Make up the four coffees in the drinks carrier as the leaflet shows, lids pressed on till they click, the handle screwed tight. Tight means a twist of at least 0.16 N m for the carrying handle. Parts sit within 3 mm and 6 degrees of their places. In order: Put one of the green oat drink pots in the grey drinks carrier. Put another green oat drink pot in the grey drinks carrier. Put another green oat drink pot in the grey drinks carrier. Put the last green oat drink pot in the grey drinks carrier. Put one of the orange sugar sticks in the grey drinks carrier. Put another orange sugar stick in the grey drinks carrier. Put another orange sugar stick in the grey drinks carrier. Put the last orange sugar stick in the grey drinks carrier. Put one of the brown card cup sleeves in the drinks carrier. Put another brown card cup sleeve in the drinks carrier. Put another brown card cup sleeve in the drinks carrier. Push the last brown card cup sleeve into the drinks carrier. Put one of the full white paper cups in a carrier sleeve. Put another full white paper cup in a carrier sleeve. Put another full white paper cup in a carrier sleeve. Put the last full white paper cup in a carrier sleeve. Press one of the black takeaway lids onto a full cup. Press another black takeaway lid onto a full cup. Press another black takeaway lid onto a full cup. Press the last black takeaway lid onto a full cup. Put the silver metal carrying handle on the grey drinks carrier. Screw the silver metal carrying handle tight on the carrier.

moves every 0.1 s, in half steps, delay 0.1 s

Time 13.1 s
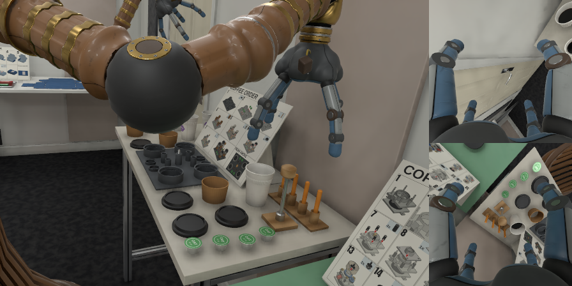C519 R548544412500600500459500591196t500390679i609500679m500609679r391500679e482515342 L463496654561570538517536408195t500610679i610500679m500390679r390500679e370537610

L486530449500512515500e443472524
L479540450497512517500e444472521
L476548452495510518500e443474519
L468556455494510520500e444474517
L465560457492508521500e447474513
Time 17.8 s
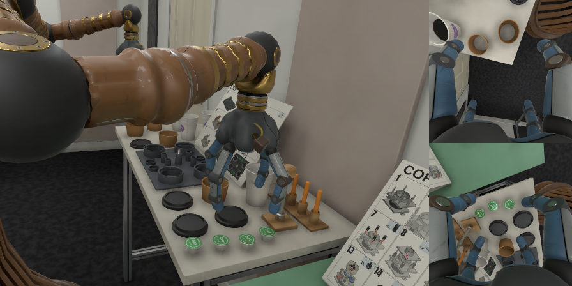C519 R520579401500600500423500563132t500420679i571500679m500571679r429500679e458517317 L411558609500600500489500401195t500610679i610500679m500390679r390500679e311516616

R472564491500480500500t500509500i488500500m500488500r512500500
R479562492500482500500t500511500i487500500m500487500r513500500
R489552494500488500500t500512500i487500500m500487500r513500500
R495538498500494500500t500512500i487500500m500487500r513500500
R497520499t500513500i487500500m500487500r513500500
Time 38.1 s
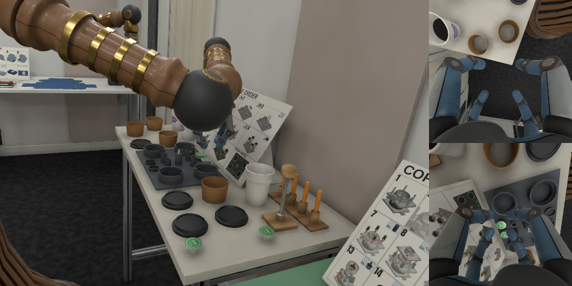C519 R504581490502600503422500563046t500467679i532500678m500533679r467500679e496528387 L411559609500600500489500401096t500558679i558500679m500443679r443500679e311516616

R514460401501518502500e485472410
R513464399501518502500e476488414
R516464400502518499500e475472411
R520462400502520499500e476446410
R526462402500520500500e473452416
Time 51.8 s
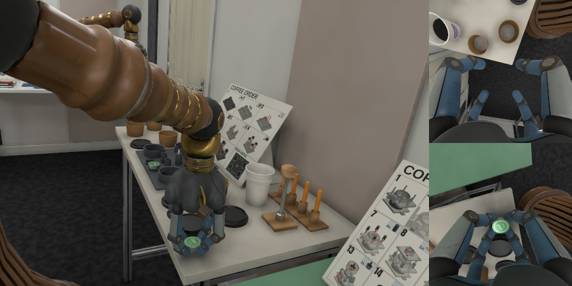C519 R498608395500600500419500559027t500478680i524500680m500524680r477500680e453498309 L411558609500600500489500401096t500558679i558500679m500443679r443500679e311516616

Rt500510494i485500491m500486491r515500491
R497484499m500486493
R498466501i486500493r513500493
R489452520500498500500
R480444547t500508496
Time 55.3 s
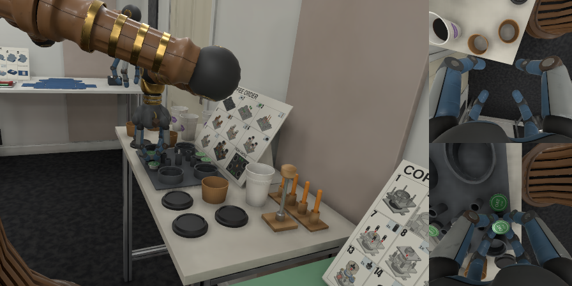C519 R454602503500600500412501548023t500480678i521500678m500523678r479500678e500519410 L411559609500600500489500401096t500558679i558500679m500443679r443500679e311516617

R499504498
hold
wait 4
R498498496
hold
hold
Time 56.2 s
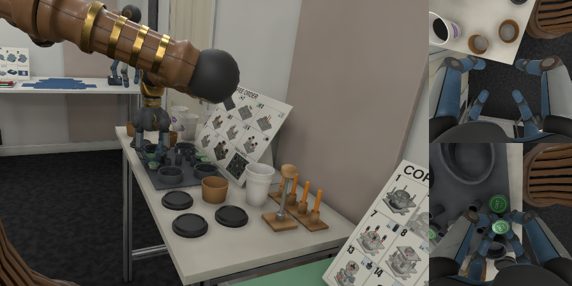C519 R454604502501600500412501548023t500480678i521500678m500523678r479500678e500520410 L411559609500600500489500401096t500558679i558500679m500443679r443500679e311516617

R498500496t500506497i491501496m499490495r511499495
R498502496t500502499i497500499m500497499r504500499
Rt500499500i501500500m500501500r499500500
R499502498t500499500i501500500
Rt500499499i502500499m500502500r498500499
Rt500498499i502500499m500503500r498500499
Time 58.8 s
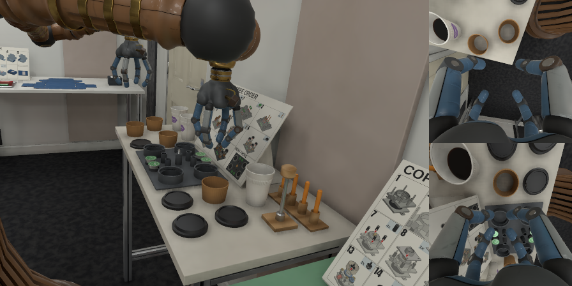C519 R509574473500600500410500543046t500467678i532500679m500533679r467499679e500496370 L411559609500600500489500401096t500558679i558500679m500443679r443500679e311516616

R587470449500496500500e491480471
R589472449e494484481
R589474449499498498500e494484481
R589474449
R587478449499498498500
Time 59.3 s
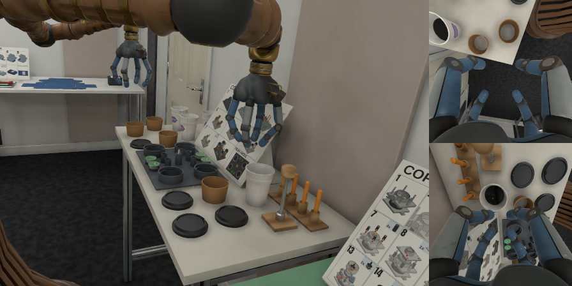C519 R534566459499600500409499540046t500467678i532500679m500533679r467499679e497490362 L411559609500600500489500401096t500558679i558500679m500443679r443500679e311516616

R589480449501498497500
R590492448501498497500e502496505
R590502448499498498500e507494515
R585516450499498498500e506506519 Le507504501
R573542458499498498500e506526519 Le505494502
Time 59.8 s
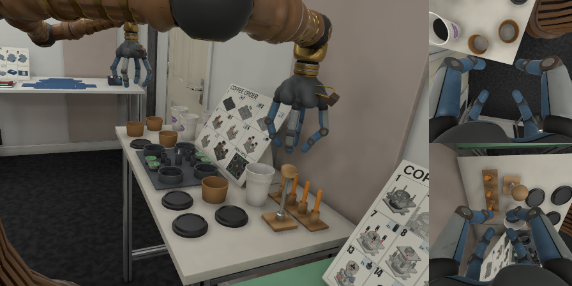C519 R559564446499600501408499538046t500467678i532500679m500533679r467499679e497489361 L411559609500600500489500401096t500558679i558500679m500443679r443500679e311516617

R559562466e506536522
R532568479498498496500e503538516
R511558491500498496500e503532512
R499532498
R496510500
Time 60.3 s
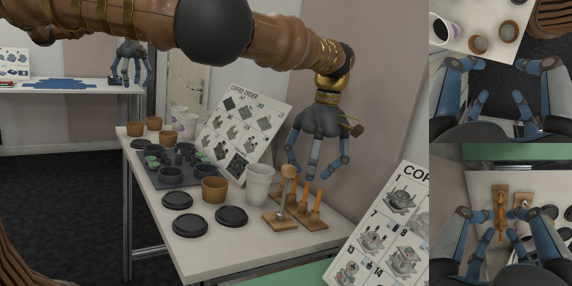C519 R571579440499600501407499537046t500467679i532500679m500533679r467499679e498497365 L411559609500600500489500401096t500558679i558500679m500443679r443500679e311516617

hold
hold
R499498498500500500500
Ri499500500r501501499
R498506501t500504500i495500500m500496500r506501499
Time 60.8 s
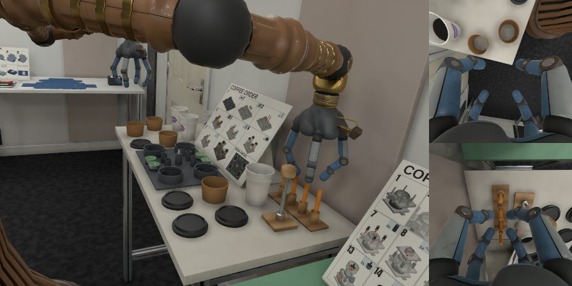C519 R571579440500600500407500537046t500467679i532500679m500533679r467499679e498497365 L411559609500600500489500401096t500558679i558500679m500443679r443500679e311516617

R496518502r505500500
R496528502498498501500t500504500i495500500m500495500r504500500
R497534499t500504500i496500500m500495500r504500500
R497534499t500502500i499500500m500498500r501500500
R499526498t500503499i495500498m500495498r505500498
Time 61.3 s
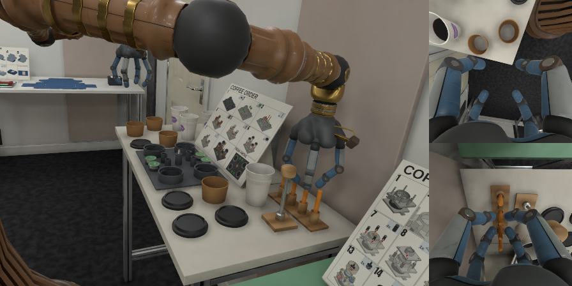C519 R570586440499600500407499536035t500473679i526500679m500527679r474500679e498501366 L411559609500600500489500401096t500558679i558500679m500443679r443500679e311516617

R497516499t500502500i499500500m500498500r501500500
Rt500502499i495500498m500496498r504500498
Rt500505498i491500496m500492497r508500497
Rt500499501i501500501m500501501r499500501
Rt500501500i499500500m500499500r501500500
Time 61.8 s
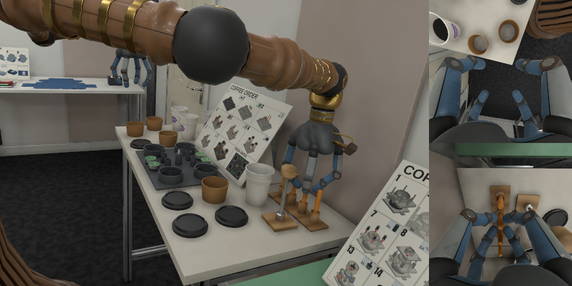C519 R570589441499600500407500536024t500477677i519500676m500521676r480500676e498503367 L411558609500600500489500401096t500558679i558500679m500443679r443500679e310516616

Rt500502501i500500502m500500502r500500502
Rt500508501i498500501m500493501r507500501
Rt500509501i498500501m500492501r508500501
Rt500504500i496500500m500496500r504500500
Rt500503500i496500500m500496500r503500500
Rt500501500i498500500m500499500r501500500
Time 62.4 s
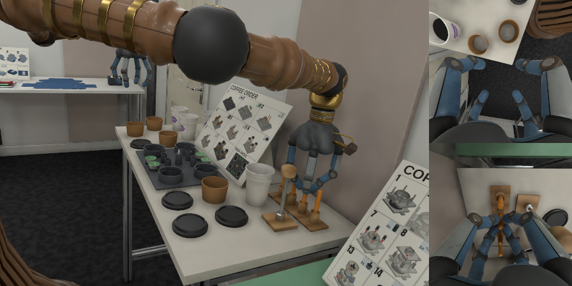C519 R570589440499600500407500536012t500485679i518500679m500516679r485500679e498503367 L411559609500600500489500401096t500558679i558500679m500443679r443500679e311516617

Rt500505498i495500497m500493497r507500497
Rt500509495i490500494m500487493r513500493
R499490498t500506497i493500496m500491495r509500495
R499474498i495500497m500493496r507500496e501484502
R498462496r506500496e503476501
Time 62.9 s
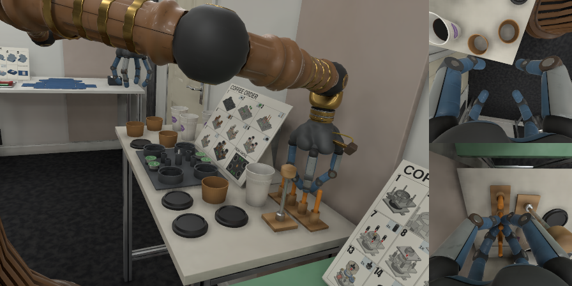C519 R570589441499600500407500536007t500487678i515500677m500514678r487500678e498503367 L411559609500600500489500401096t500558679i558500679m500443679r443500679e311516617

R497458499t500504498i496501498r506500497e504480505
R495444502r505500497e503474503
R492424506e503464501
R481410515e503456503
R465410529t500505497i495500497r506500497e505452506
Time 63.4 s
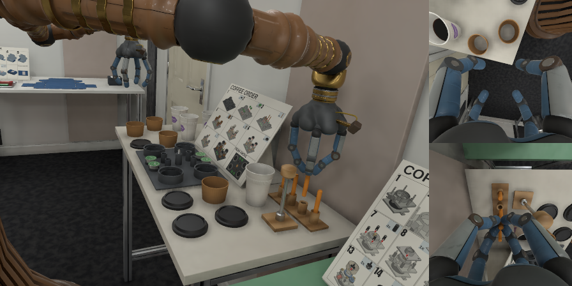C519 R570574441500600500407500536008t500487679i515500677m500514678r487500678e498495365 L411558609500600500489500401096t500558679i558500679m500443679r443500679e311516617

R447424544i494500497m500492496r507500496
R434442557
R427462566t500506497m500492495r508500496e508484523
R422478571i493500497m500491495e508488527
R421492571i493500496e512496532
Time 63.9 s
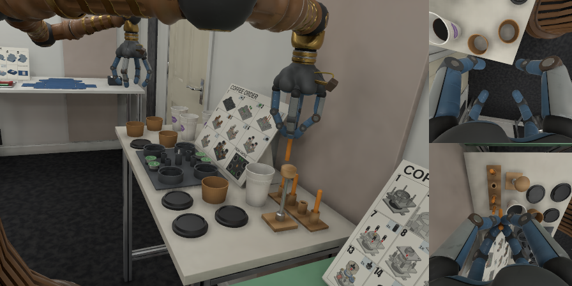C519 R555556454500600499407501536008t500487678i515500677m500514678r487500678e499485366 L411558609500600500489500401096t500558679i558500679m500443679r443500679e311516617

R418502571e511506534
R421506571e513502543
R420516570e514514544 Le507508501
R421512571i494500497e513516547
R420516570e513514551
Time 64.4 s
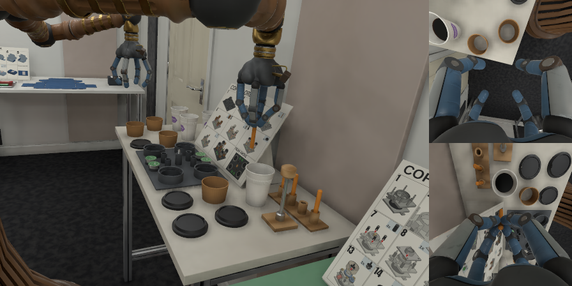C519 R533557475500600499407500536007t500487678i514500677m500514678r487500678e501485375 L411559609500600500489500401096t500558679i558500679m500443679r443500679e311516617

R419520568e512514554
R420516570e510510561
R422514569e509510564
R422516569e507512569
R422518569e505514574
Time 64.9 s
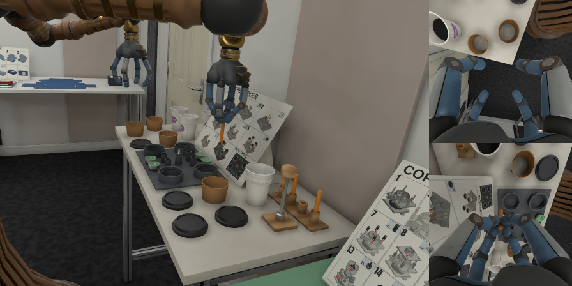C519 R511562495500600499407500536007t500487678i515500677m500514678r487500678e504487391 L411559609500600500489500401096t500558679i558500679m500443679r443500679e311516616

R422520569i495501497m499492496r507500496
R424528565
R429540561
R446550545i495500497e495528557
R471554522
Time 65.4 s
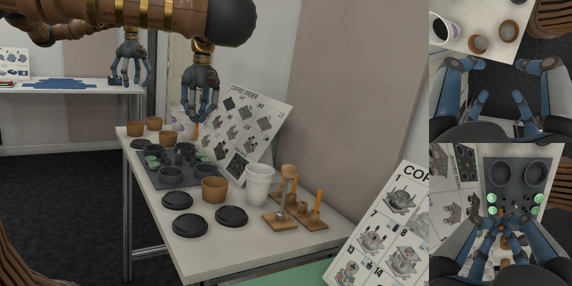C519 R490569514500600499407500536008t500487678i515500677m500514678r487500678e505493411 L411559609500600500489500401096t500558679i558500679m500443679r443500679e311516617

R490538507
R497516499
hold
hold
R498498496502500499500
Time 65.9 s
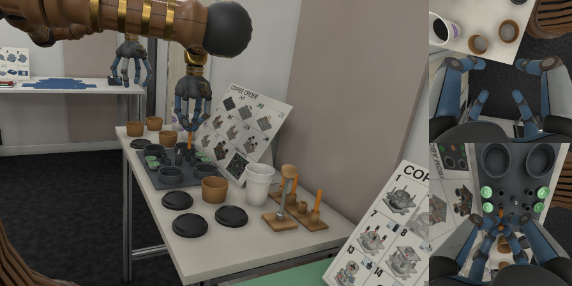C519 R486578517500600499407500536008t500487678i515500677m500514678r487500678e504497415 L411558609500600500489500401096t500558679i558500679m500443679r443500679e311516617

R498504496502502499500
R499510498502502499500
R499516498
R499522498
R498528496
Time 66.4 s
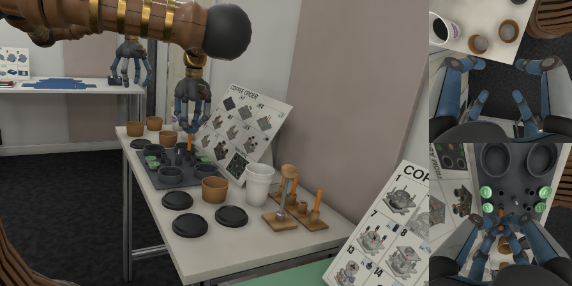C519 R486580518500600500407500537008t500487678i515500677m500514678r487500678e504499415 L411559609500600500489500401096t500558679i558500679m500443679r443500679e311516617

R498532496
R498528496
R499522498e498508505
hold
R498502496
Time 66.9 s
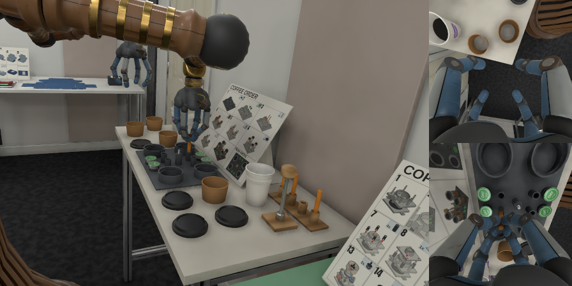C519 R486588518500600500407500536008t500487678i515500677m500514678r487500678e503503415 L411559609500600500489500401096t500558679i558500679m500443679r443500679e311516617

hold
hold
Rt500505497i496500498m500493496r506500497
R499500498t500502499i499500499m500498499r502500499
R499502498t500499500i501500500m500501500r499500500
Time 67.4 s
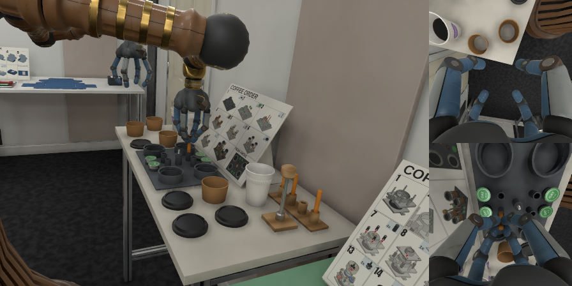C519 R486589518500600500407500537008t500487678i515500677m500514678r487500678e503503415 L411559609500600500489500401096t500558679i558500679m500443679r443500679e311516617

Rt500499500i501500500m500501500r499500500
Rt500498500i502500500m500502500r498500500
Rt500497500i502500500m500502500r498500500
Rt500493500i506500500m500506500r494500500
Ri506500501m500506500r493500500
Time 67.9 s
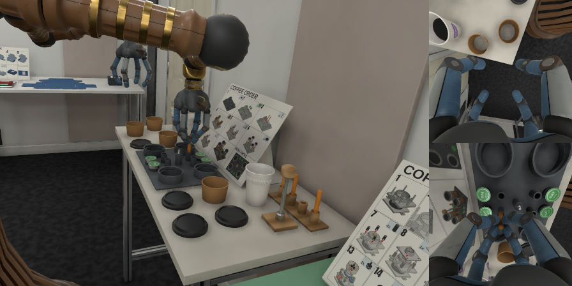C519 R486589518500600500407500537014t500483679i518500677m500517679r484500678e503503415 L411559609500600500489500401096t500558679i558500679m500443679r443500679e311516617

Ri504500501
R498488496t500497500i503500501m500504500r495500500
R498458496t500497500i502500501m500503500r496500501
R507432492i502500501
R525420478e506456480
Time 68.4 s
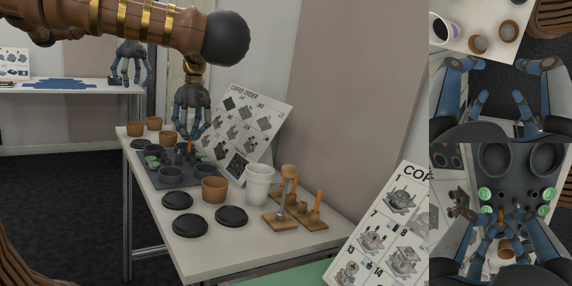C519 R486583517500600501407500537028t500476678i523500679m500524678r476500678e503501415 L411559609500600500489500401096t500558679i558500679m500443679r443500679e311516617

R544424462e507452462
R563434449i501500500
R573448443
R576456439
R576460441e498478448
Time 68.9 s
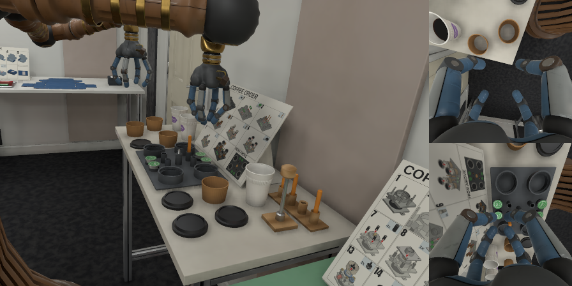C519 R502565506500600501407500536029t500476679i525500679m500524678r476500679e505491402 L411558609500600500489500401096t500558679i558500679m500443679r443500679e311516617

R576462439e495472452
R577462438e496480458
R577462438e494482459
R579462437e494480463
R579464437e494484468
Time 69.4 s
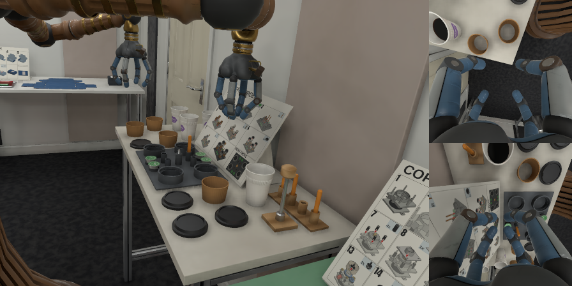C519 R524555490500600501407500536029t500476679i525500679m500524678r476500679e504484387 L411559609500600500489500401096t500558679i558500679m500443679r443500679e311516616

R577468438e495484474
R578480436e495494474
R581490437e496498482
R581510437e496506486
R574532440 Le506500504
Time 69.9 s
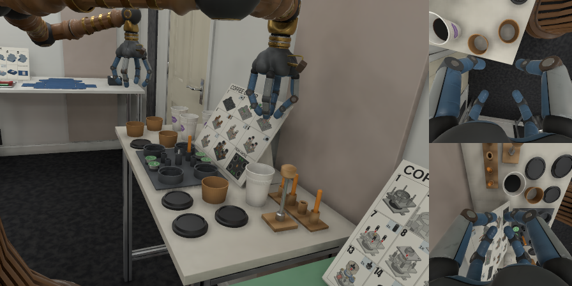C519 R546550473499600501407499536029t500476679i525500679m500524678r476500679e502481378 L411559609500600500489500401096t500558679i558500679m500443679r443500679e311516616

R563554449
R546576461
R528596474
R516592486
R506580493e501544511
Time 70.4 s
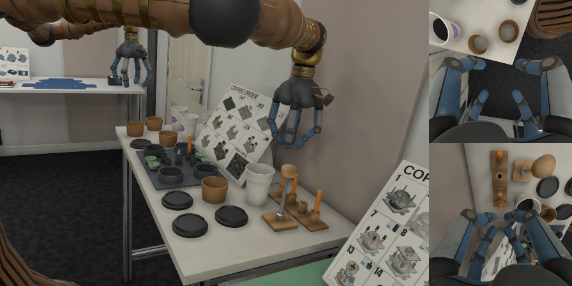C519 R560569462499600501407499537029t500476679i525500679m500524678r476500679e501491375 L411559609500600500489500401096t500558679i558500679m500443679r443500679e311516616

R499558498e500530509
R497528499e502512510
Re500506504
hold
hold
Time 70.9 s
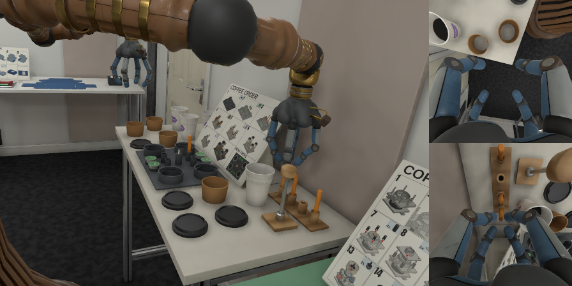C519 R561579462500600500407500536029t500476679i525500679m500524678r476500679e501497376 L411558609500600500489500401096t500558679i558500679m500443679r443500679e310516616

R497510499
R496522502
R496532502
R497536499
R498532496499500498500
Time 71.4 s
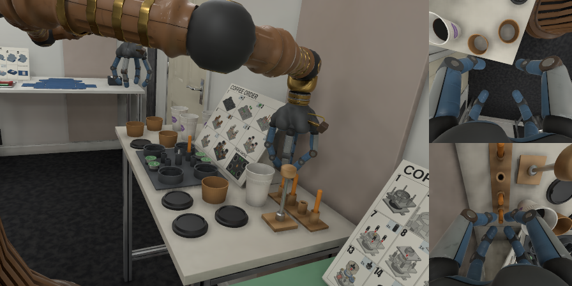C519 R561585463500600500407500537029t500476679i525500679m500524678r476500679e501500377 L411559609500600500489500401096t500558679i558500679m500443679r443500679e311516616

R498522496
R498512496500500500500
hold
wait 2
Rt500505500i494500500m500495500r506500500
Rt500511500i489500500m500490500r511500500
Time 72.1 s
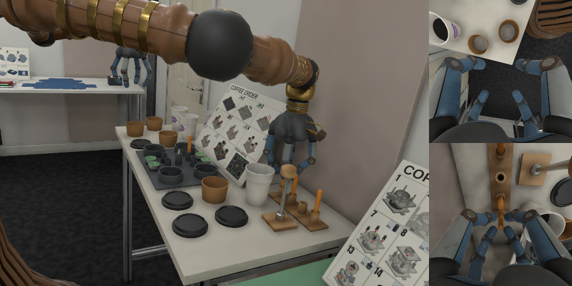C519 R561589462500600500407500536029t500476679i525500679m500524678r476500679e501503377 L411559609500600500489500401096t500558679i558500679m500443679r443500679e310516616

Rt500503499i495500498m500496498r505500498
Rt500501500i498500499m500499500r502500499
Rt500503500i497500500m500496500r503500500
Rt500504498i495500498m500495498r506500498
Rt500501500i499500500m500499500r501500500
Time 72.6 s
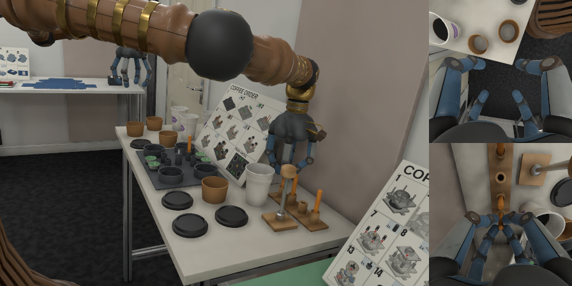C519 R561589462500600500407500536016t500482679i518500678m500518679r483500679e501503377 L411559609500600500489500401096t500558679i558500679m500443679r443500679e311516616

Rt500499500i499500500m500501500r500499500
Rt500504499i494500497m500494498r506500497
Rt500509495i486500492m500487493r514500492
Rt500511494i484500490m500484491r517500490
Ri485500491r515500491
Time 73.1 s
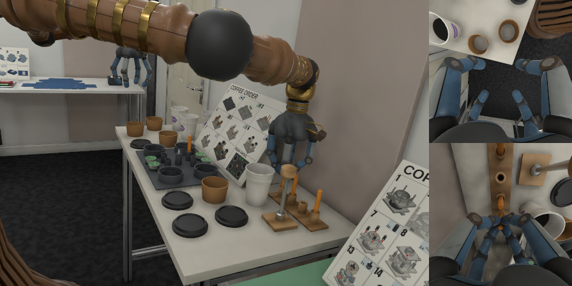C519 R561589462500600500407500536008t500486677i514500677m500514677r486500677e501503377 L411559609500600500489500401096t500558679i558500679m500443679r443500679e311516616

R499490498
R499476498e502486505
R498466496i486500492e503480503
R497460497e503480503
R496448500e503474503
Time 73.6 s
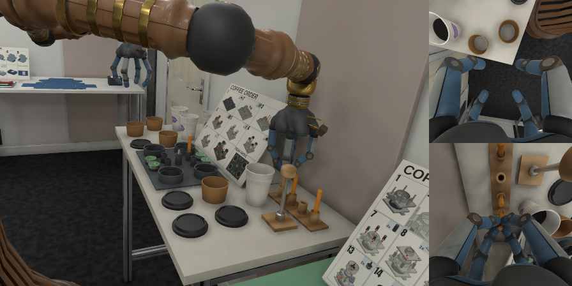C519 R561585462500600500407500537007t500487677i513500677m500513677r487500677e501500377 L411559609500600500489500401096t500558679i558500679m500443679r443500679e310516616

R492428502e503464501
R475418503e504458498
R452416511
R432430516
R417444520
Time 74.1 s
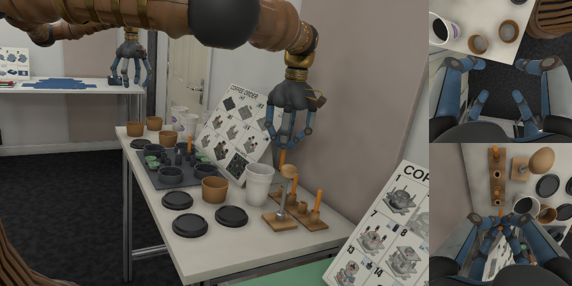C519 R555566464501600500407501537007t500487677i513500677m500513677r487500677e501490373 L411559609500600500489500401096t500558679i558500679m500443679r443500679e311516617

R404464522e498482492
R399478524e498486496
R398490527e501496502
R397498529e503500512
R405500541e508498527
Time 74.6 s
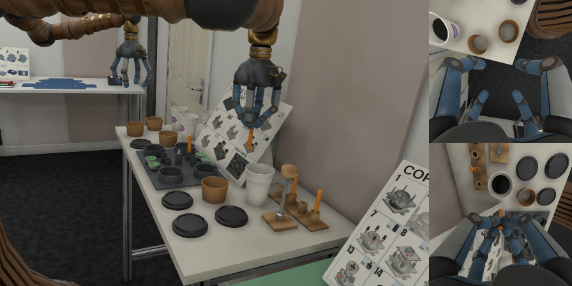C519 R530557471501600500407501537007t500487677i513500677m500513677r487500677e500485370 L411559609500600500489500401096t500558679i558500679m500443679r443500679e311516616

R415506559
R425508572
R429514576e517510576
R431518575e515512581
R430526574e512516578
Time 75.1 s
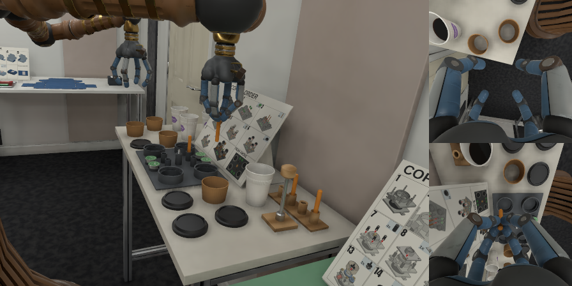C519 R507559487501600500407501537007t500487677i513500677m500513677r487500677e503486383 L411559609500600500489500401096t500558679i558500679m500443679r443500679e311516617

R436542567
R448558555
R462566537
R481562517
R493544503e498526510
